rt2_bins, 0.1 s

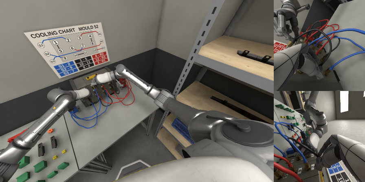R 712 112 246, 45 65 -60, -46 75 47, 0, tips 18 39 123, 19 61 124, 7 49 69, -11 46 61. L 695 196 135, 41 8 -91, -38 92 -9, 0, tips 18 -41 123, 19 -61 124, 7 -49 67, -11 -47 60. Base. Camera 135 -23 712, 65 -22 -73, -32 -95 0

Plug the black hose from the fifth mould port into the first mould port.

0 128 128 128 128 128 128 255 128 128 128 128 128 128 128 128 128 128 128 128 129 128 128 128 128 128 255 126 138 132 126 119 133 128 128 130 128 130 131 128 128 128
